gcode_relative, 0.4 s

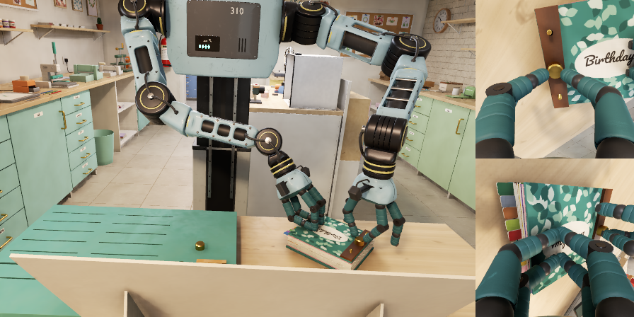R 385 240 47, 39 50 -77, 47 61 64, 0, tips 18 0 127, 19 7 132, -19 8 133, -19 1 128. L 447 337 68, 0 0 -100, -77 -64 0, 12, tips 19 14 131, 19 -14 131, -19 -56 131, -19 56 131. Base. Camera 1062 40 441, -94 2 -33, 0 100 4

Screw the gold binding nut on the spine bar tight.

T1 G91 G1 X0.0 Y0.0 Z0.0 A0.0 B0.0 C0.0 S0.2
T2 G91 G1 X-3.6 Y-13.7 Z0.5 A0.1 B0.1 C45.5 S11.9
